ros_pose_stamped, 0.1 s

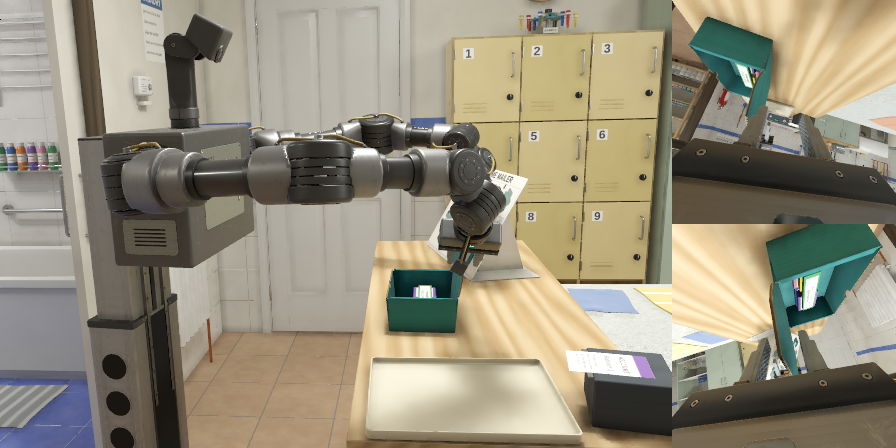R 653 -38 156, -12 76 -64, -99 -8 9, 40. L 680 226 166, -1 -77 -64, 99 7 -10, 45. Base. Camera 664 -1234 472, -22 96 -20, 98 22 -3
right_pose: {position: {x: 0.6528, y: -0.0378, z: 0.1557}, orientation: {x: -0.651, y: 0.630, z: 0.337, w: 0.255}}
right_gripper: {position: 0.0400}
left_pose: {position: {x: 0.6803, y: 0.2260, z: 0.1656}, orientation: {x: 0.602, y: 0.676, z: -0.320, w: 0.279}}
left_gripper: {position: 0.0448}
base: {forward: 0.0000, left: 0.0000, turn_left: 0.000}

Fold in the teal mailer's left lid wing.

right_pose: {position: {x: 0.6525, y: -0.0289, z: 0.1491}, orientation: {x: -0.651, y: 0.631, z: 0.337, w: 0.256}}
left_pose: {position: {x: 0.6833, y: 0.2143, z: 0.1576}, orientation: {x: 0.601, y: 0.677, z: -0.319, w: 0.280}}
